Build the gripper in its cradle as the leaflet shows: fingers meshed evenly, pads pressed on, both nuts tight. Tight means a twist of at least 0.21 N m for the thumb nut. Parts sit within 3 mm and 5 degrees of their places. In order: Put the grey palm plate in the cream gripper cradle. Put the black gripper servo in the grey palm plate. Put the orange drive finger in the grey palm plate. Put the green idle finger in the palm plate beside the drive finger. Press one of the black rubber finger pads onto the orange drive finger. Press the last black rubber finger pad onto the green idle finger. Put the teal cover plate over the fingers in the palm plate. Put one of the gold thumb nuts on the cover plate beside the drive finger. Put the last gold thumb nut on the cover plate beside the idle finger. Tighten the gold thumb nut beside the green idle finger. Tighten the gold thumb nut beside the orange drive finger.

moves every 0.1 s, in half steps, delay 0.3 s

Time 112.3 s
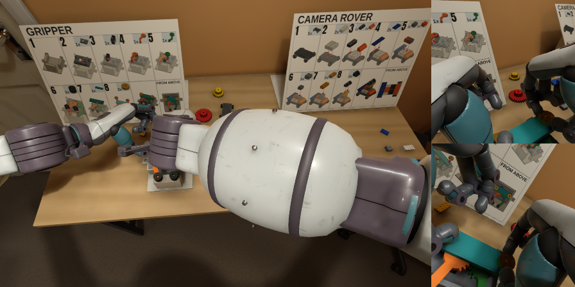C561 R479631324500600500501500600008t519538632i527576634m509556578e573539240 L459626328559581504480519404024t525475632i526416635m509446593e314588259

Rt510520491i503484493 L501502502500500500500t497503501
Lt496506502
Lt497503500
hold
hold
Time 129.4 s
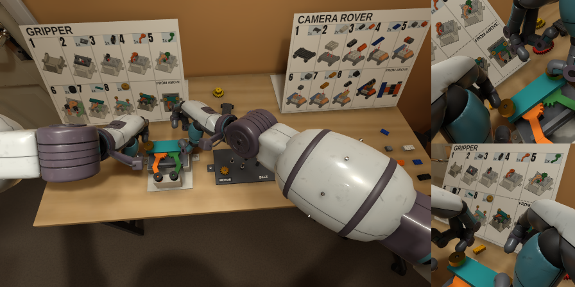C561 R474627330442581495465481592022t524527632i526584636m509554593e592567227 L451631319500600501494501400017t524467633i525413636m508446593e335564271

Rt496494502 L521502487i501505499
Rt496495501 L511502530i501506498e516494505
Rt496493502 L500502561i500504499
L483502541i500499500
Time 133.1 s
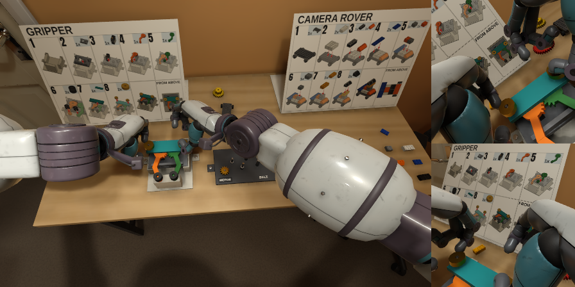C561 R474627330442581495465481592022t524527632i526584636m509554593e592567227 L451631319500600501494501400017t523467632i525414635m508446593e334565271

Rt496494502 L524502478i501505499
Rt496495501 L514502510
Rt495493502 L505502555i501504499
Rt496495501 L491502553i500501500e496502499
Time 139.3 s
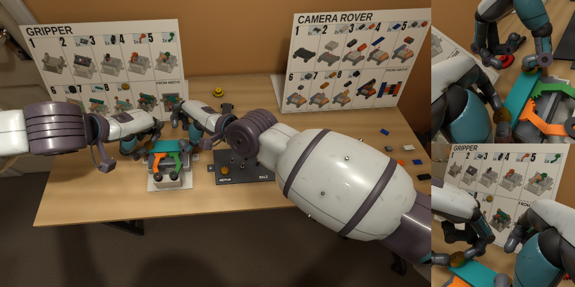C561 R475627330442581495465481592022t525526632i526584636m509554593e592567227 L454632323500600500445500416008t526462633i526422635m509445579e328568268

Rt496493502 L503502503500526500500
Rt497495501 L503502501500522500500
Rt497493502 L503502501
Rt497495501
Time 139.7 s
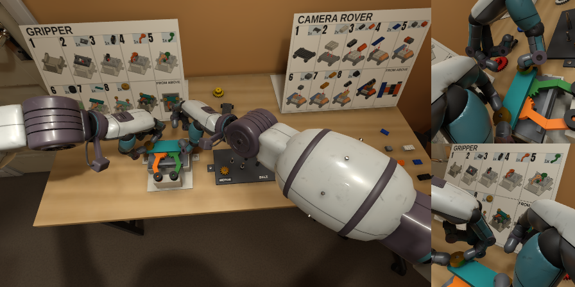C561 R475627330442581495465481592022t525526632i526584636m509554593e592567227 L454632323500600500436500424008t526462633i526422635m509445579e327568267

Rt497493502
Rt497495501
Rt496493502 L503502501500506500500
Rt497495501 L504502501500518500500
Rt497493502 L504502501498530501500e500502500
Rt497495501 L503502501498524501500
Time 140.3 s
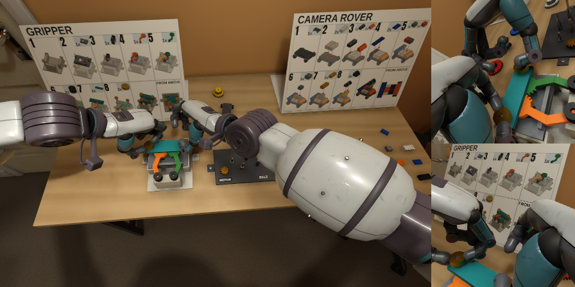C561 R475627330442581495465481592022t525526632i526584636m509554593e592567227 L454632323500600500431500428008t527462633i526422635m509445579e326569267

Rt497493502
Rt497495501
Rt497493502
Rt497495501
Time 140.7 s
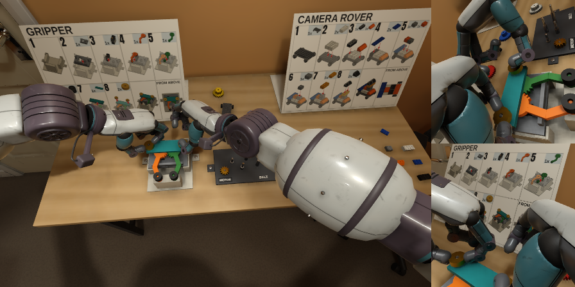C561 R475627330442581495465481592023t525526632i526584636m509554593e592567227 L454632323500600500422500438008t527462633i526422635m509445579e326570266

Rt497490500i499507500 Lt498490496i502511495
Lt500501500i500501500
Rt498489500 L504504499i500499500
Rt499490500
Rt499490501 L501502502t499500500
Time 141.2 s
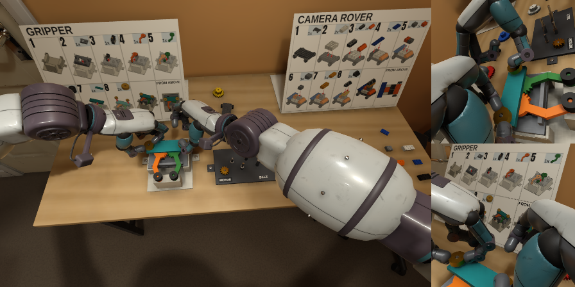C561 R475627330442581495465481592025t525526631i525588636m509554593e592567227 L454632323501600500421501439009t527463633i526422635m509445579e326570266

Rt500490500 L501502502t500501500i500499500
R498508494t501490501 L501498502t500505500i500495500m500500501
R498490494t502490500 L501496502t498508499i499490499m500501507
R502468493t503491501 L501482502t497511501i498489500m500500507
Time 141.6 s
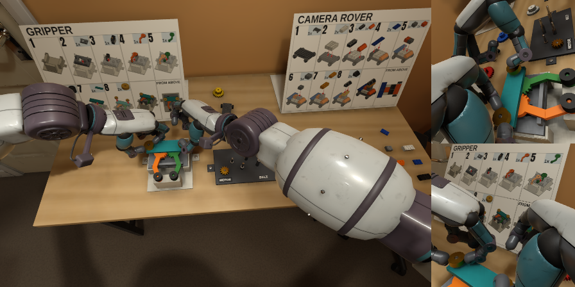C561 R475627330442581495465481592027t525525632i525591636m509554593e592567228 L454632323501600500420500440012t527465633i526420635m509445579e326570267

R514446491t501500501 L500462500t498506500i499494500m500500508
R533440484t499507500 L492444494t499501500m500500507e496470493
R556446472t498509500 L479436486i500501500m500500506e480466483
R572456463t497507500 L461434475e462466472
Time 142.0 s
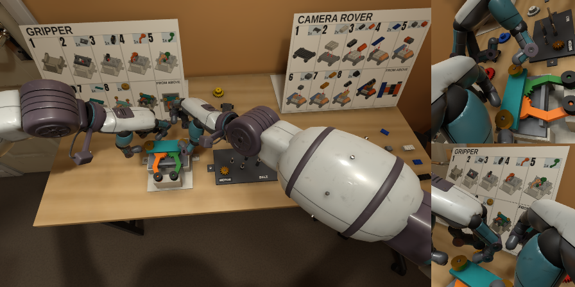C561 R475622329442581495465480592036t528516633i525591636m509554593e593566226 L454629323500600500420500440027t525475633i525409635m509446585e326569267

R579464458 L440438462
R577468459 L430442457
R572472463 L427452456
R561476468 L437462461
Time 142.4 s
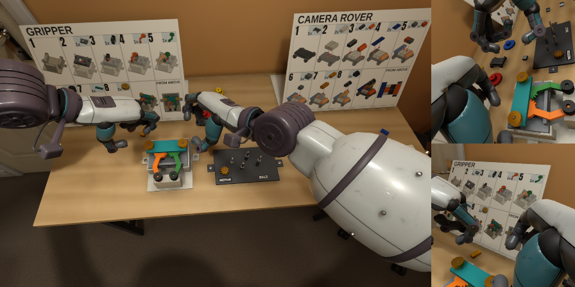C561 R488611323442581496466480592027t525525633i525591636m509554593e599566215 L449616319500600500420501440026t525474633i525410635m509446592e321563263

R547482477 L451474471e461486462
R531490486 L469484482499500503500e478490477
Re503508491 Le491498492
L497502499
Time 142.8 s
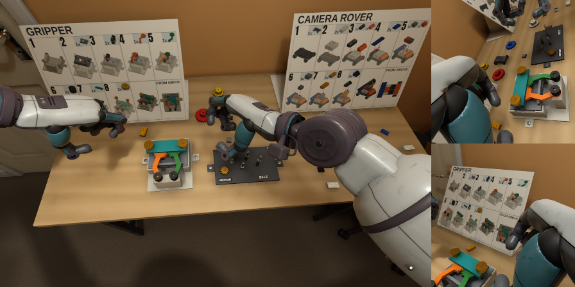C561 R502605316441581497466479592027t524525634i525591636m509554593e606569200 L434606310501600501420501440026t525474633i525410635m509446592e308561252

hold
hold
hold
hold
